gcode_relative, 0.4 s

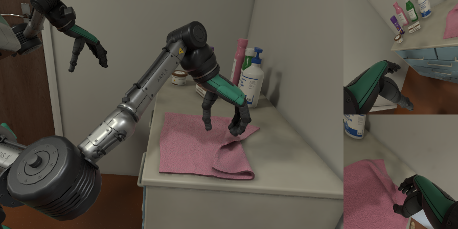R 590 -524 227, 1 1 -100, 75 -66 0, 40, tips 15 19 124, 21 75 125, 4 74 125, -12 74 122, -28 76 109. L 514 -40 264, 0 0 -100, -100 0 0, 96, tips 15 12 123, 21 -106 124, 4 -106 125, -13 -107 122, -28 -104 102. Camera 125 -802 494, 66 62 -43, 71 -70 8

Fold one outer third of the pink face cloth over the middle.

T1 G91 G1 X93.7 Y2.9 Z-4.4 A-0.1 B0.3 C8.0 S40.1
